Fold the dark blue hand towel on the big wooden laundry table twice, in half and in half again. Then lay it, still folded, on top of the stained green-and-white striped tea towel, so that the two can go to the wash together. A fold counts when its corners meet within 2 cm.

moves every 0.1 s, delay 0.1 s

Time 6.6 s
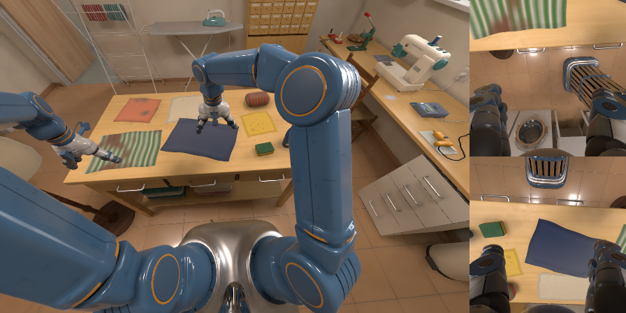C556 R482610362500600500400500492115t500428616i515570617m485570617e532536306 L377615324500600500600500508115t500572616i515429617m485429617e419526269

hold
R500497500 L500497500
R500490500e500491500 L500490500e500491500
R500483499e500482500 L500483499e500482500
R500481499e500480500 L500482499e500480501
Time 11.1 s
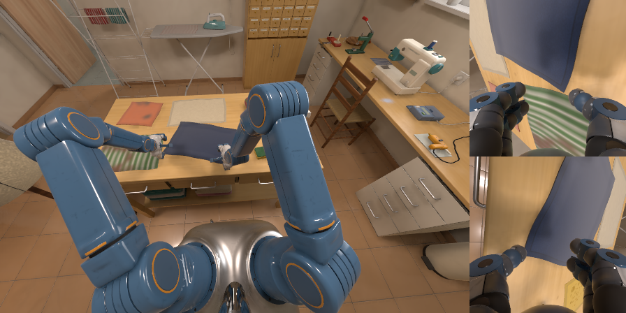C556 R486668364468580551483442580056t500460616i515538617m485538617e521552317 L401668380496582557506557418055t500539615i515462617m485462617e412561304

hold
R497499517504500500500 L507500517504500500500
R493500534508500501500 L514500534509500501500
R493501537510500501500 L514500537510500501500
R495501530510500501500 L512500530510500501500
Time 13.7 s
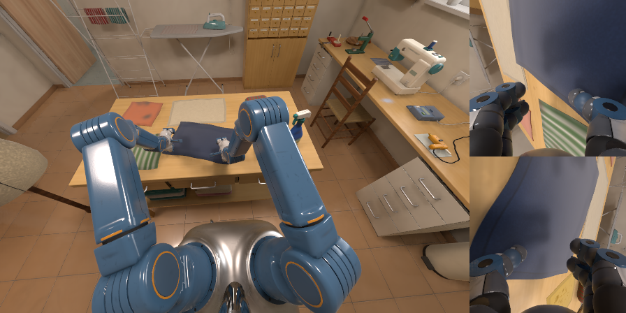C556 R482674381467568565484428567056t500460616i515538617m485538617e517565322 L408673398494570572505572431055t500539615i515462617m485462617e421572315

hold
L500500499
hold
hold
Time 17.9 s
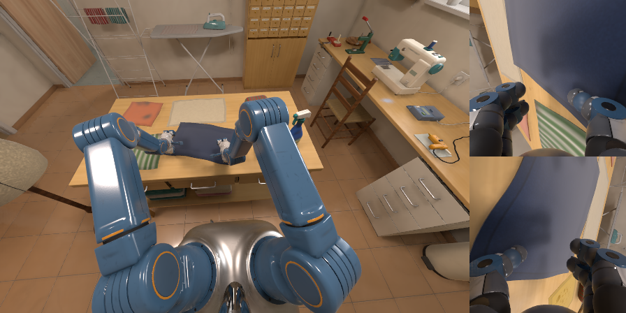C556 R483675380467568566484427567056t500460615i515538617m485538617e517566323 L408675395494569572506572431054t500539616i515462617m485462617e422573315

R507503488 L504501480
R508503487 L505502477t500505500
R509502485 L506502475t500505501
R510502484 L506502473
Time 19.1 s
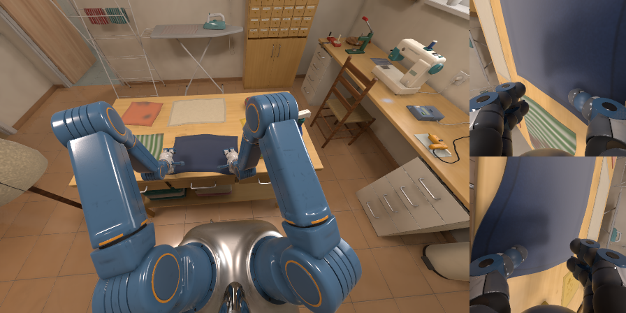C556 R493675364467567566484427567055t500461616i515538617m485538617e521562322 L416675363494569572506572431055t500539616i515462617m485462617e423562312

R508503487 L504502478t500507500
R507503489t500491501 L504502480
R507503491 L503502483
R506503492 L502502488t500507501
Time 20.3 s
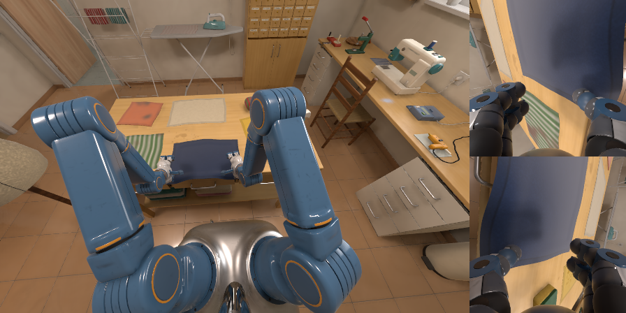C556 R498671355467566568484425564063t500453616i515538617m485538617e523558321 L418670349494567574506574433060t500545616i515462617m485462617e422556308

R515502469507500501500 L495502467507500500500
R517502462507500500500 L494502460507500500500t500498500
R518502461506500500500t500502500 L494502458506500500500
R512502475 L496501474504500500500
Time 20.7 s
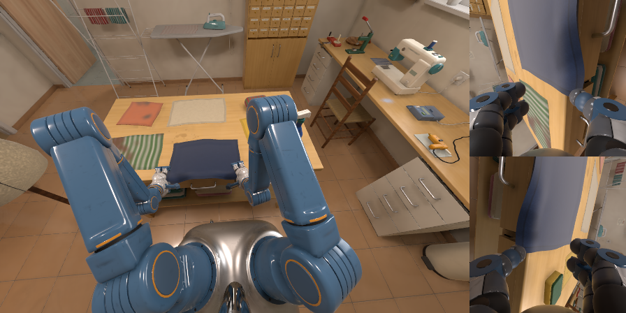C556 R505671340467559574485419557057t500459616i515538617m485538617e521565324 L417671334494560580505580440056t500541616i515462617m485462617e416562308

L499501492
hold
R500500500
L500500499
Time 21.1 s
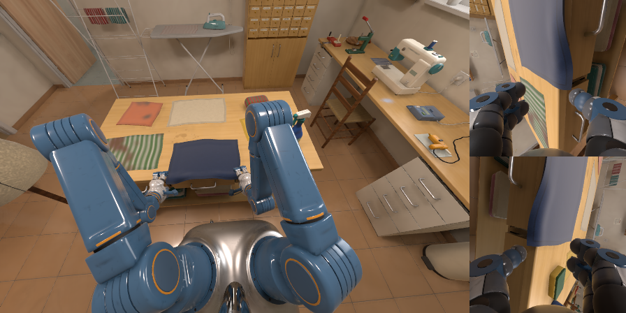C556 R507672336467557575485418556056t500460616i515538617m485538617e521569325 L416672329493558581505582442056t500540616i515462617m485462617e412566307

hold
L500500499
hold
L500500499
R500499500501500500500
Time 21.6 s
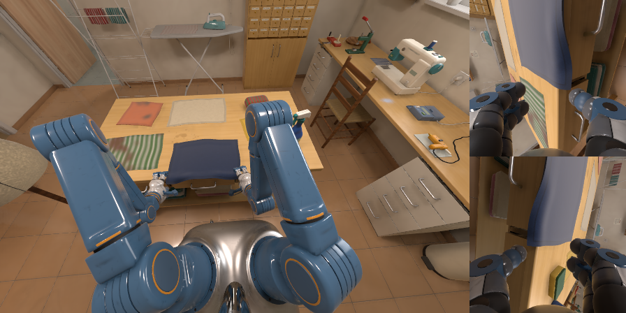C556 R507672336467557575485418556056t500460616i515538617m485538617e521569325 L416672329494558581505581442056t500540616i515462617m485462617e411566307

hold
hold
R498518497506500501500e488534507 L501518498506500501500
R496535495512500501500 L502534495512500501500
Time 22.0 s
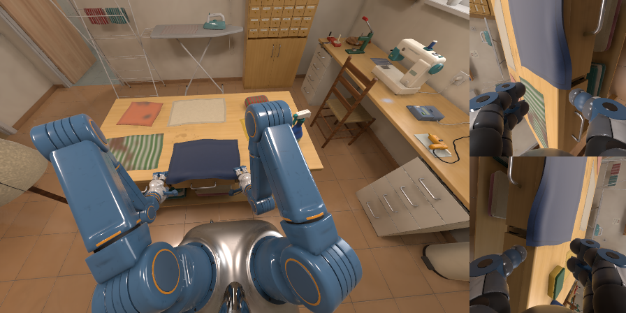C556 R507672337466555576485417554056t500460616i515538617m485539617e521570326 L416672329493557582505582444056t500540616i515462617m485462617e411567307

R495537496514500501500 L501537496514500501500
R496529497513500501500 L501529498514500501500
R497519501510500501500 L502518502510500501500
R496510508506500501500 L501509509506500501500
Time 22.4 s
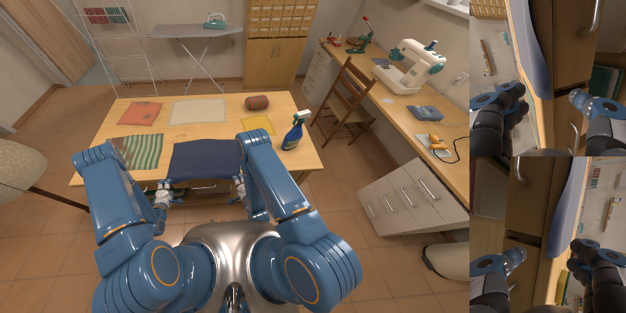C556 R505687335466540585486408537056t500460616i515539617m485539617e514598328 L417687328493540592504592461056t500540616i515462617m485462617e406594309

R495505519503500500500 L498505519
R494503526 L498503526
R496500522 L498501522
R498499514 L499500514
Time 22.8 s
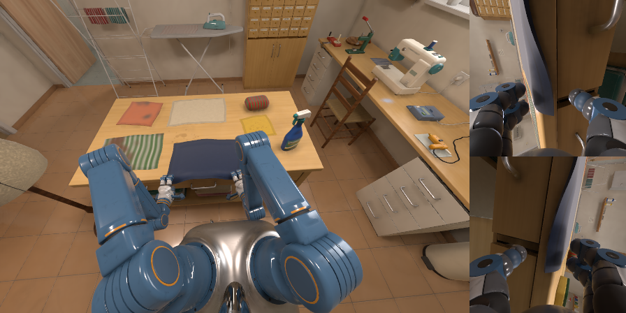C556 R502689344466535587487406533056t500460616i515539617m485539617e514600328 L416689337493536593503593464056t500540616i515462617m485462617e407598310

R498499507 L500499507
R499500502
hold
Rt500503500i500497500m500497500 Lt500497500i500502500m500502500
Rt500505500i500495500m500495500 Lt500495500i500505500m500505500
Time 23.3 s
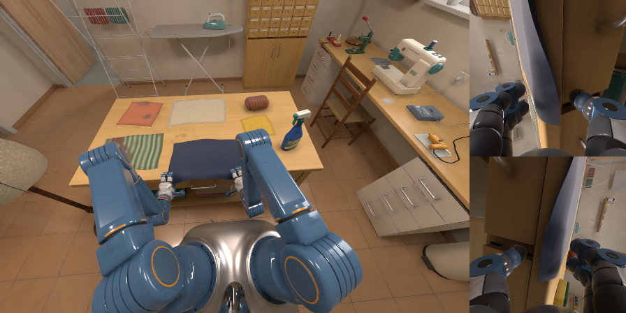C556 R502689346466536587487407533056t500460616i515539617m485539617e515598328 L416689339492536593503593464056t500540616i515462617m485462617e408596311

R500499499 Lt500495500
Rt500505500i500495500m500495500 Lt500495500i500504500m500504500
Rt500505500i500495500m500495500 Lt500495500i500504500m500504500
Ri500495500m500495500 Lt500495500i500504500m500504500
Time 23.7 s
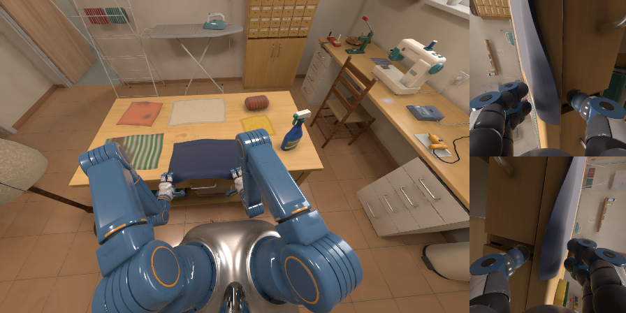C556 R502689346466536587487407533047t500465616i515534617m485534617e515598328 L416689339492536593503593464047t500535616i515466617m485466617e408596311

Rt500504500i500495500m500495500 Lt500495500i500504500m500504500
Rt500504500i500495500m500495500 Lt500495500i500504500m500504500
Rt500504500i500495500m500495500 Lt500495500i500504500m500504500
Rt500504500i500495500m500495500 Lt500495500i500504500m500504500
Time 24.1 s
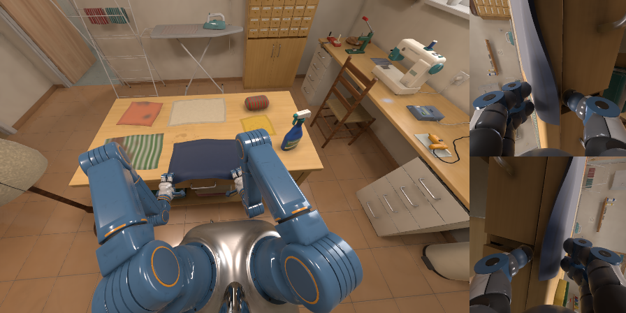C556 R502689346466536587487407533037t500469616i515529617m485529617e515598328 L416689339492536593503593464037t500530616i515470617m485470617e408596311

Rt500504500i500495500m500495500 Lt500495500i500504500m500504500
Rt500504500i500495500m500495500 Lt500495500i500504500m500504500
Rt500504501i500494500m500494500 Lt500495500i500504500m500504500
Rt500504500i500494499m500494499 Lt500495500i500505500m500505500
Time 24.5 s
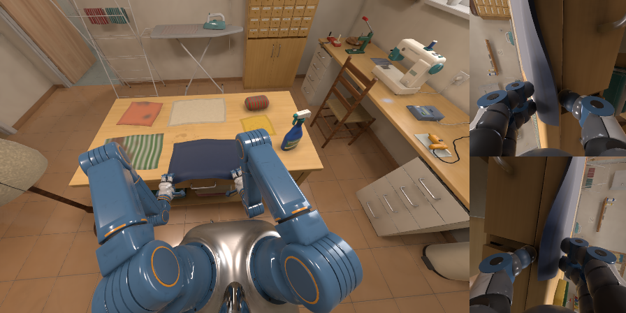C556 R502689346466536587487407533029t500474616i515525618m485525618e515598328 L416689339492536593503593464028t500524616i515474617m485474617e408596311

Rt500505500i500493499m500493499 Lt500495500i500505500m500505500
Rt500506500i500497499m500497499 Lt500499500i500506500m500506500
Rt500502500i500497499m500497499 Li500507499m500507499
Rt500504498i500493498m500493498 Li500503499m500508499
Rt500508496i500489496m500489496 Lt500496498i500504498m500504498
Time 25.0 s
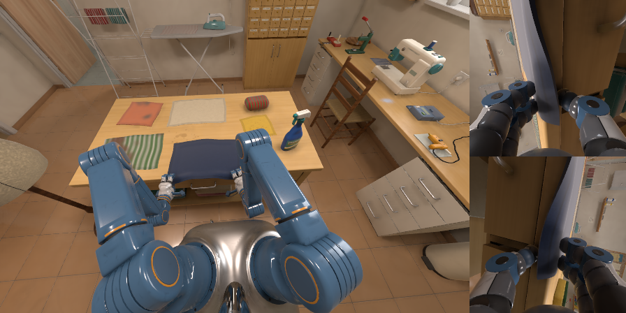C556 R502689346465535587487406533024t500478617i515524619m485524619e514598328 L416689339492536593503593464024t500523617i515476619m485476619e408596311

Rt500512493i500486494m500486494 Lt500492497i500506497m500506497
Lt500488495i500510496m500509496
Lt500486493i500512495m500512495
hold
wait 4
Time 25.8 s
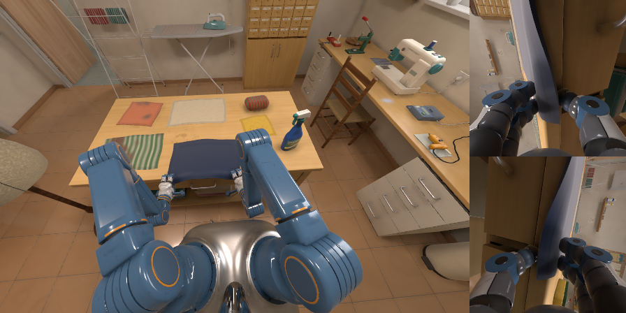C556 R502689346465536587487407533023t500477616i515523619m485523619e515598328 L416689339492536593503593464023t500522617i515477618m485477619e408596311

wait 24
L500500500
R500501499
R500500499 L500499500
hold
R500499499 L500498499
R500499498
R500498498 L500498498t500485492
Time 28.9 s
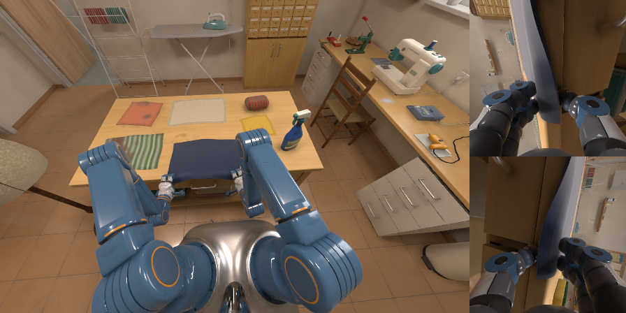C556 R502688346466536587487407533023t500477617i515523619m485523619e515598328 L416688339492537593503593464022t500523617i515477618m485478618e408595311

L500497498
R501497497 L500496497
R501496496 L500496497m500510495
R501496496 L500495496
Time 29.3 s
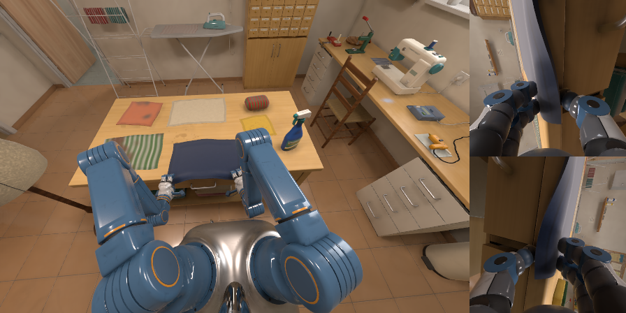C556 R502688346466536587487407533023t500476617i515521618m485521618e515597328 L416688339493537593503593463022t500524618i515479618m485479618e408595310

R501495495 L500494495
R501494494 L500494495
R501493493 L500493494i500508496
R501493492t500516492 L501491493t500482491
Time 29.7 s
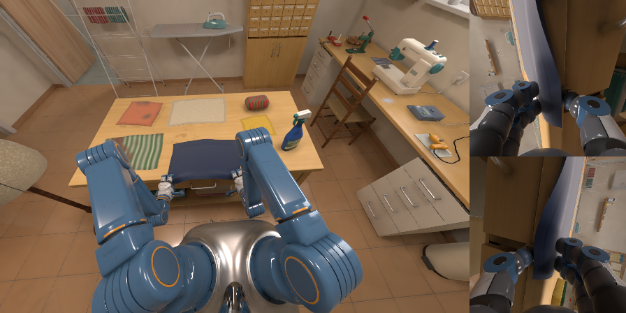C556 R502687345466536587487407533022t500474618i515518617m485518617e515596327 L416688338493537593503593463021t500525618i515481617m485481617e408594310

R501492492 L501491492
R501491491 L501490491
R501490490t500518491 L501489490
L500495494t500491495
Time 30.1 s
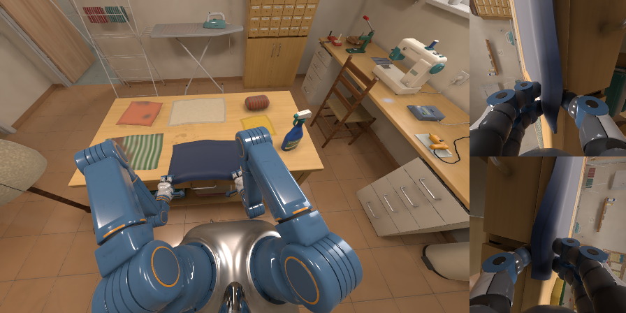C556 R502686344465536587487407533014t500477617i515513615m485515615e515596327 L416685337492536593503593464008t500516615i515485615m485486615e407593309

R500499500t500505498
Rt500502500i500499500m500499500
Rm500499500 Lm500502500
Rm500498500 Li500502500
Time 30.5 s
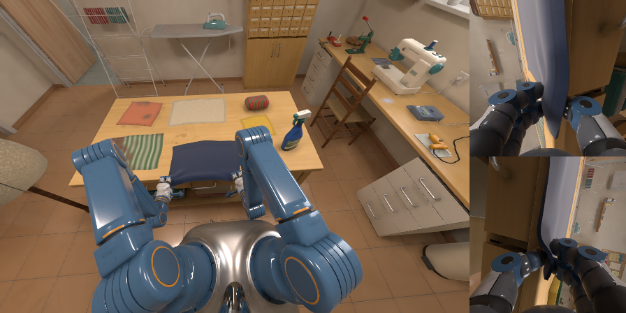C556 R502684343466536587487407533000t500489611i515511613m485511614e514595327 L416684336492536593503593464000t500509611i515487614m485488614e407592310

Rt500502499i500498499 Lt500498499
Lm500502499
Rm500498499 Li500503499
Lt500497499m500502499
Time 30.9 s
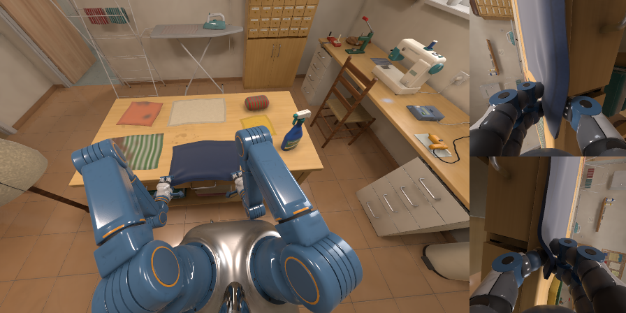C556 R502684343466536587487407533000t500489612i515511614m485511614e514595328 L416684336492536593503593464000t500509612i515488614m485488614e407592310

R500497497499500500500 L500497497
R501491491496500500500 L501491490497500500500
R502485484494500500500m500498499 L501485484494500499500m500503499e502478499
R502482481494500500500 L501482482494500499500t500497498
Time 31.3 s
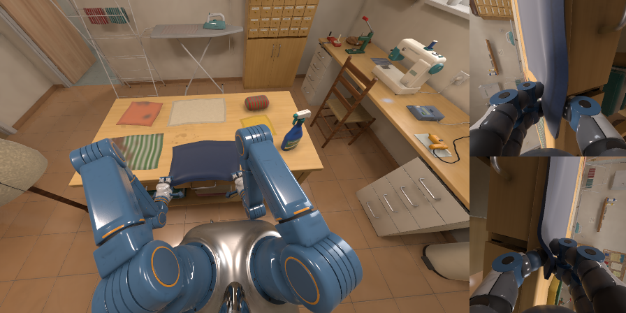C556 R502683342466538586487408536000t500489612i515511614m485511614e515592328 L416683334492538592503592462000t500509612i515488615m485488615e407590310

R501480482493500499500 L502480483493500500500i500504498
R501478485489500499500 L501477484488500500500
R501477489485500499500 L501476489485500499500
R500478498483500499500i500498500 L500477498484500498500
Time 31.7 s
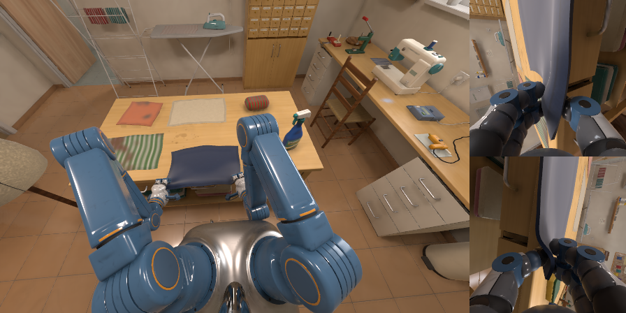C556 R503674334466549580486413547000t500489612i515511614m485511614e517579327 L417674327493550586504586450000t500509612i515488615m485488615e409575308

R499480507483500499500 L499480507483500498500t500496498
R499482513483500498500t500503499 L499482514483500499500
R499485517483499498500m500498499 L499485518483500499500
R499489519482499499500i500498499 L498489520482500498500
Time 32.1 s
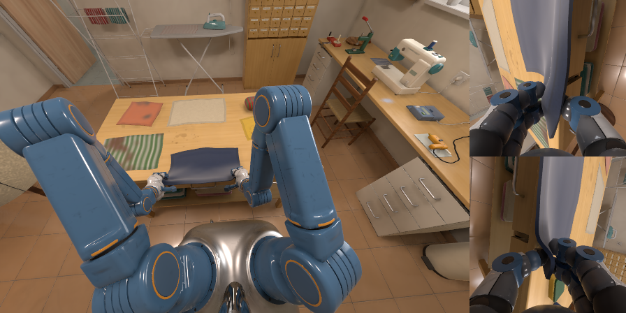C556 R503665337468568565484428568000t500488612i515510614m485510614e526553319 L417665330494570571506571430000t500509612i515489614m485489615e417550300

R499493521482500499500m500497499 L498493521482500498500m500503498
R498495522482500499500t500504498 L499495522483500499500
R499496520485500498500 L498496519485500499500
R500497510492500499500 L499498510491500500500
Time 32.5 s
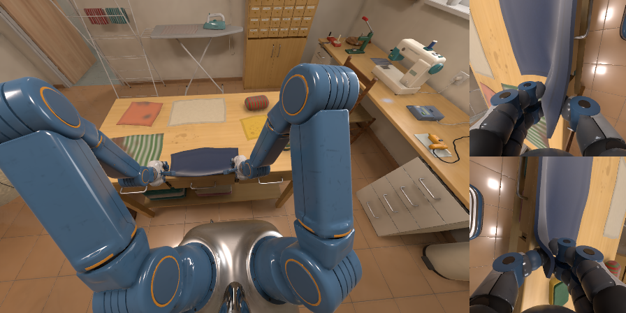C556 R502661346468584545483449584000t500489613i515510614m485510614e537541312 L416661339496586551507551414000t500509613i515489614m485489614e424539295

R500499501497500500500i500497499 L499499502
hold
hold
Rm499497499
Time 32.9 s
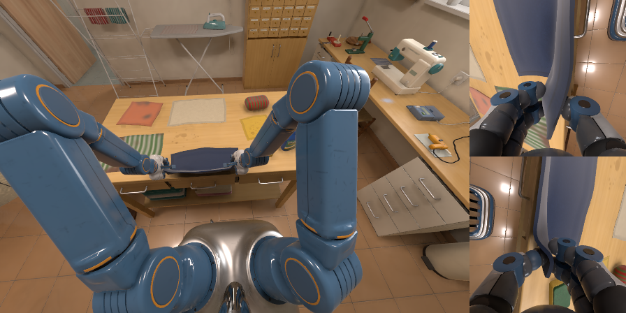C556 R502661349469587538482455588000t500489613i516509614m485510614e539540312 L415660342496590544508544410000t500509613i516489614m485489614e424538294

R500500500t500505497
hold
Rm500496498
hold
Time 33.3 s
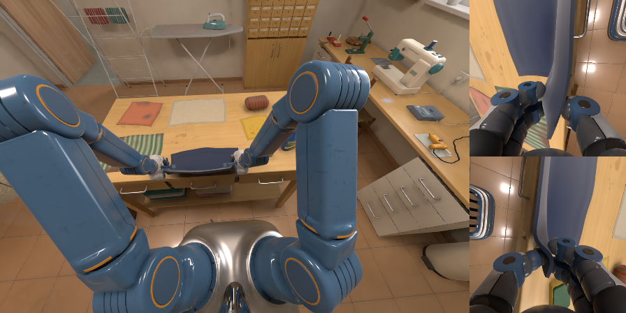C556 R502661349469587538482455588000t500489613i516509614m485510615e539541312 L415661342496590544508544410000t500509613i516489614m485489614e425538294

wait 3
R502502515498499500500 L502503511498500499500
R504505531496499499500 L504506522495499499500
R504508537495499499500 L504507526494498500500
R504508534495498500500 L504507525495498500500
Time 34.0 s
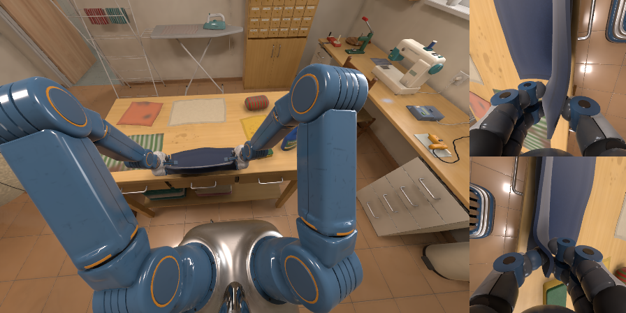C556 R503662358470589535481459589000t500489613i516509614m485510614e541543314 L417662348497592539509539409000t500509613i516489614m485489614e425541297

R504507530495498500500 L504507521496499499500
R503507527495499500500 L503508519495499499500
R501509523495499499500 L501509518495499500500
R500510520496499499500 L500510517496499500500
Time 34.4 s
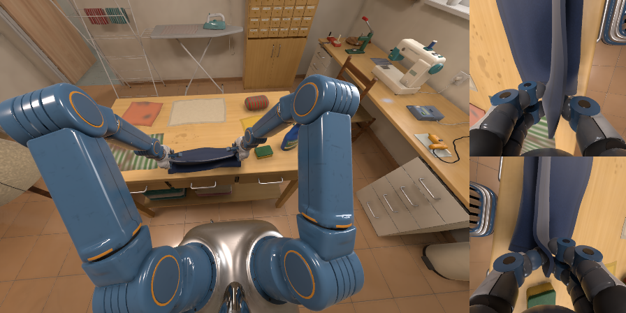C556 R504667372470592525479467592000t500489613i516509614m485510614e546554321 L418667359497595531511531406000t500509613i516489614m485489614e425548304

R500510517497499500500 L500510514497499500500
R499511513498500500500 L499511511498499500500
R499512511498500500500 L499512510498500500500
R499513510498500500500 L499513509
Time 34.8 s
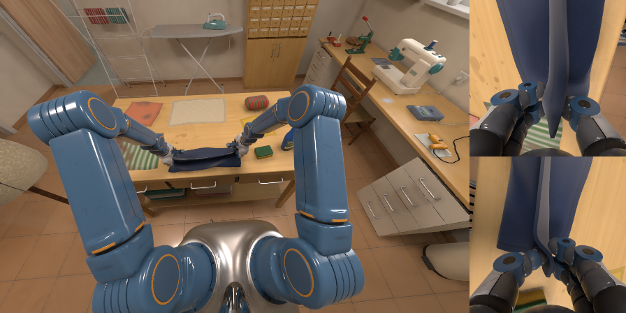C556 R504671378470593522478471593000t500489613i516509614m485510614e546560325 L418671364496596527512528405000t500509613i516489614m485489614e425553307

R499514508 L499514508499500499500
R499513505499500500500 L499513507498500499500
R499507502 L499507504
R500502500 L499502500
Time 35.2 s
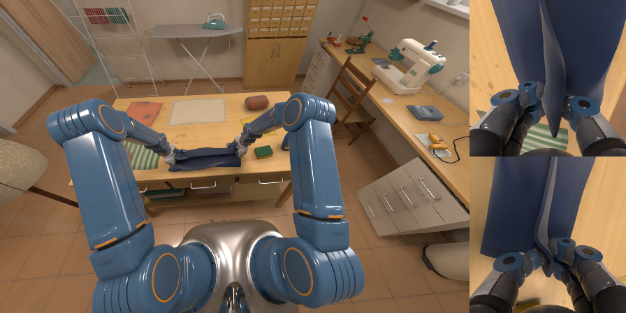C556 R503677381470593519478474594000t500489613i516509614m485509614e545567327 L417677367498597525512525404000t500509613i516489614m485489614e424560310

hold
hold
hold
hold
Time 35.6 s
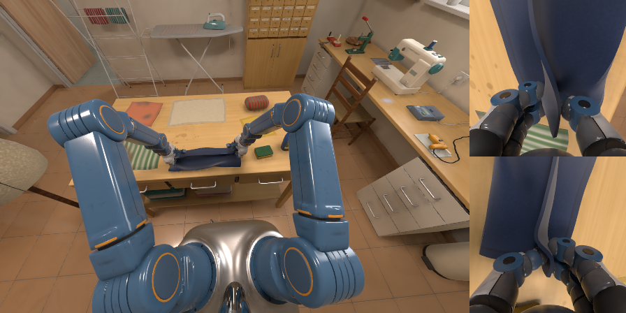C556 R503677381470593519478473594000t500489613i516509614m485509614e545567328 L417677367498597525512525404000t500509613i516489614m485489614e424560311

hold
hold
hold
hold
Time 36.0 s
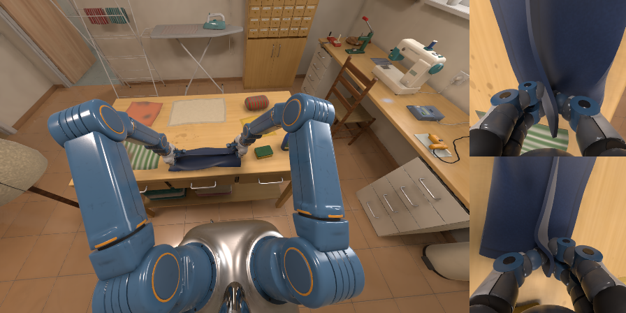C556 R503677381470593519478473594000t500489613i516509614m485509614e545567328 L417677367498597525512525404000t500509613i516489614m485489614e424560311

hold
R500500502m499497499 Li500502499
R500499504t500499499i499503500m499503500 Lt500502500i500497501m500498501
R500499503t500489502i499512502m499512502 Lt500513503i500489503m500489503
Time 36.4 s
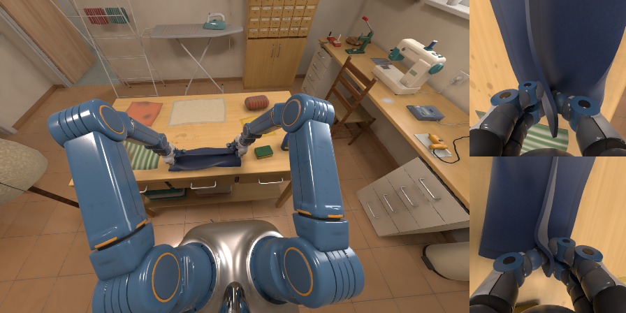C556 R503677382470593519478473594000t500489613i516509614m485509615e545568328 L417677367498597525512525404000t500509613i516489614m485489614e424560311

Rt500483503i499517503m500517503 L500499500t500519503i500484503m500484503
R500499500t500484503i500516503m500516503
L500498500t500511501
R500498500
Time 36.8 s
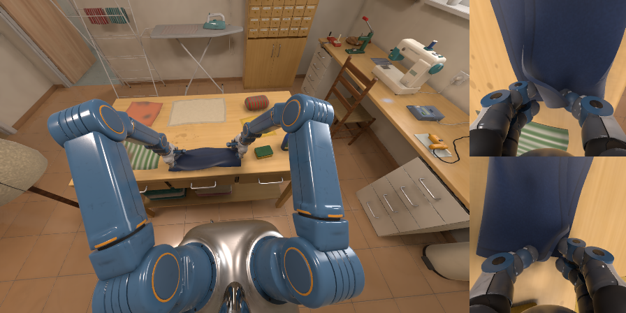C556 R503677382470593519478473594027t500474616i515524617m485524617e545568328 L417677367498597525512525404027t500525616i516476617m485476617e424560311

R500498500t500498500 L500498499
R500498499i500501500m500501500 L500498499
R500497499 L500497500
R500495499 L500495499
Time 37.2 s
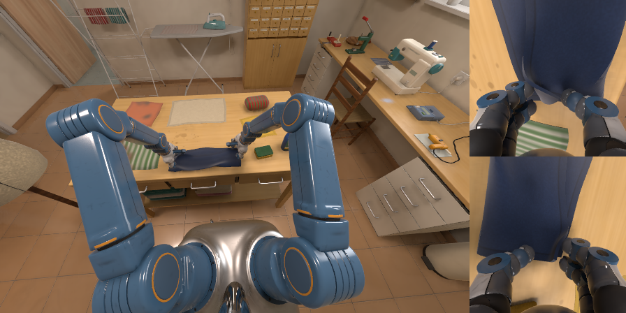C556 R503676382470593519478473594034t500471616i515527618m485527618e545567328 L417676367498597525512525404033t500529616i516473617m485473617e423560310

R500492498 L500492498
R500485495 L501485496
R500481493 L501480494501500500500
R500486493506501500500 L500486493506501501500
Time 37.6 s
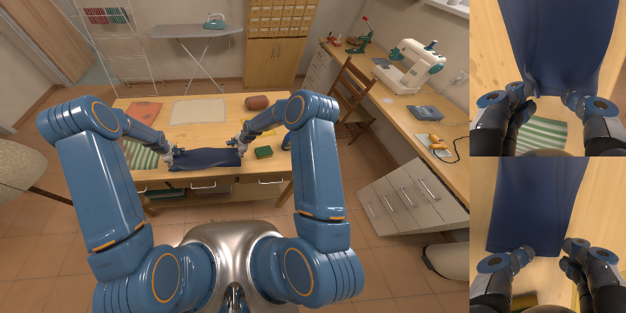C556 R503672381470593520478473594034t500471616i515527617m485527618e545564326 L417671366498597525512525404034t500529616i516473617m485473617e424557309

R500496494512502501500 L500496493512502502500
R499501495515503502500 L501502495515503502500
R499504496516503502500 L501504496516503501500
R499509497510502501500 L500509497510502501500
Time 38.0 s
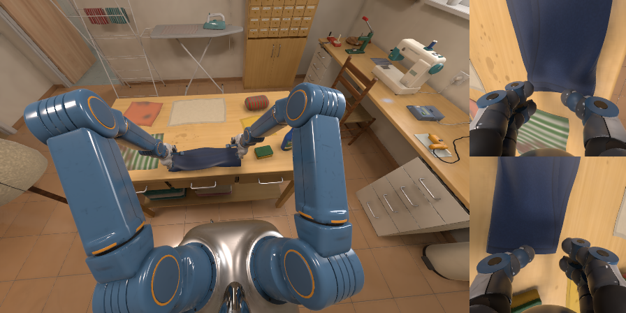C556 R503670379469588537481456588034t500471616i515527617m485527618e544558324 L417670364496590542508543410034t500529616i516473617m485473617e426552306

R500513499504501500500 L500513499
R500513502 L500512503501500500500
R500509505 L499508505
R499503509 L500504509
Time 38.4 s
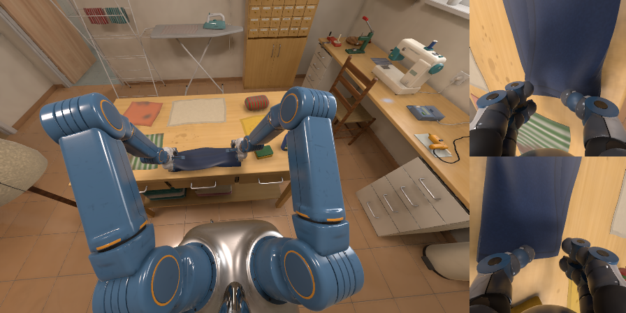C556 R503675379469585543483451585034t500471616i515527617m485527618e541561325 L417675364496588548507548413034t500529616i516473617m485473617e427555309

R499500514 L499500515
R500500519 L498499521
R501500521 L497500525
R501499523 L497500527
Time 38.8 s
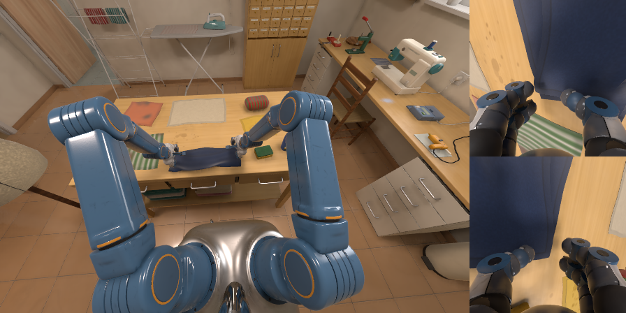C556 R503676386469585543483451585034t500471616i515527617m485527618e542564327 L417675372496588548507548413034t500529616i516473617m485473617e426558311

R500499523 L497499528
R501499521 L497499526
R501499518 L498499523
R501497513 L498497516
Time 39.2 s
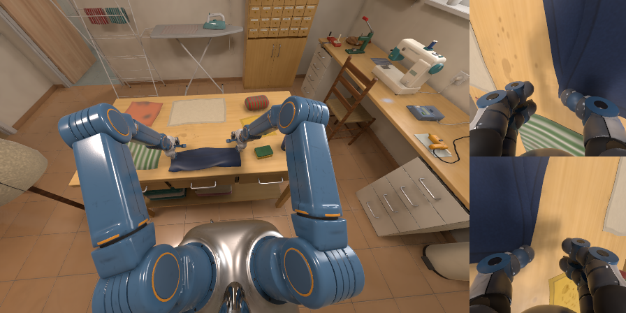C556 R503676396469585543483451585034t500471616i515527617m485527618e543569328 L415675384496588548507548413034t500529616i516473617m485473617e424564313

R501493508 L499493510
R500484503 L499484504
R500477499499500500500t500498500i500503500m500503500 L500476499500500500500t500503500i500497500m500497500
R500477492496500500500t500492500i500508500m500508500 L502477492497500500500t500508500i500491500m500491500
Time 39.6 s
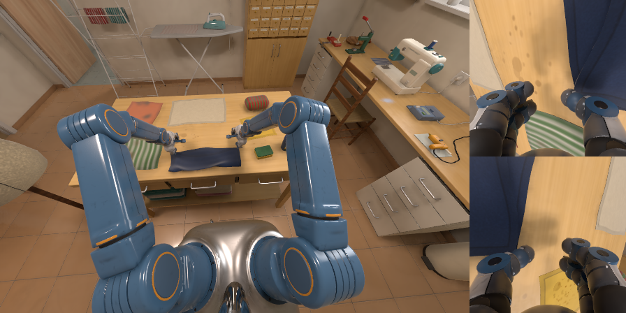C556 R503669399469585542483451586035t500470616i515528617m485528618e544567328 L415669388496588548507548413035t500530616i516472617m485472617e423563311

R500481485493500500500t500490500i500511500m500511500 L502481485493500499500t500510500i500489500m500489500
R500484477492500499500t500491500 L503484477491500499500
R500486469492500499500 L502486470491500499500t500505500
R501487462491500499500 L504487462491500499500e496478483
